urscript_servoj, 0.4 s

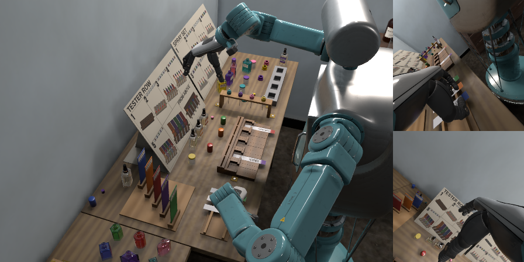R joints 101 6 -62 98 56 -115 76, 482 14 379, 0 0 -100, 100 0 0, 96, tips 15 -12 123, 21 106 124, 4 106 125. L joints 51 76 -82 127 88 -39 -51, 286 226 29, -1 0 -100, -3 100 0, 12, tips 17 -28 106, 17 -66 108, 7 -44 74. Torso joints 293. Base. Camera 148 934 1030, 27 -69 -67, -93 -36 0
servoj([1.7578, 0.1044, -1.0749, 1.7160, 0.9842, -2.0039, 1.3262]) # right
rq_move(0) # right
set_thumb([0.015, -0.012, 0.123]) # right
set_index([0.021, 0.106, 0.124]) # right
set_middle([0.004, 0.106, 0.125]) # right
servoj([0.8901, 1.3334, -1.4238, 2.2150, 1.5427, -0.6890, -0.8951]) # left
rq_move(223) # left
set_thumb([0.017, -0.028, 0.106]) # left
set_index([0.017, -0.066, 0.108]) # left
set_middle([0.007, -0.044, 0.074]) # left
set_torso([0.293])
set_base([0.000, 0.000, 0.0000])

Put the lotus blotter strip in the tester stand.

servoj([0.8853, 1.3325, -1.4267, 2.2158, 1.5250, -0.6805, -0.8895]) # left
rq_move(221) # left
set_middle([0.007, -0.043, 0.074]) # left
set_base([0.000, 0.000, 0.0001])
